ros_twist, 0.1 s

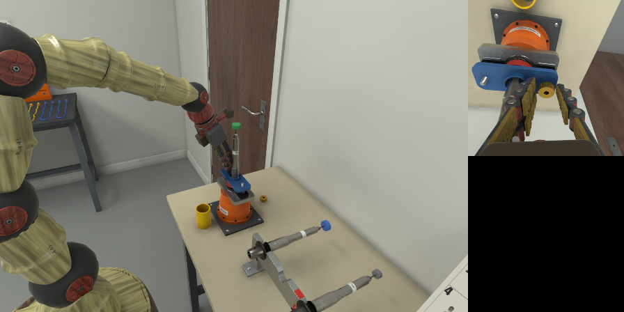R 540 163 1015, 41 3 -91, -6 100 0, 33. Camera 130 -501 1506, 47 72 -51, 84 -54 2

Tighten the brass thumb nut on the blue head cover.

twist: {linear: {x: 0.000, y: 0.000, z: 0.000}, angular: {x: 0.00, y: 0.00, z: 0.00}}
gripper: {position: 0.016}
